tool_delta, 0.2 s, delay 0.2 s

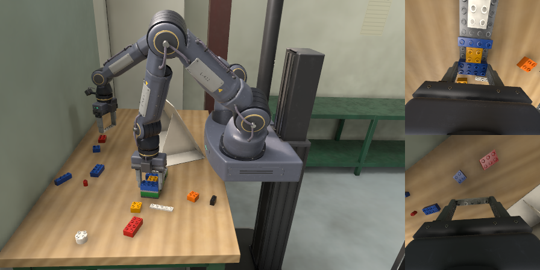R -401 523 1142, 0 100 0, 33 0 94, 79. L -158 590 814, 0 100 0, 99 0 -10, 63. Base. Camera 1439, 2 43 90, 100 -4 0

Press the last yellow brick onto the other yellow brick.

R500500500500500500490 L501500497500500500513 B500500500
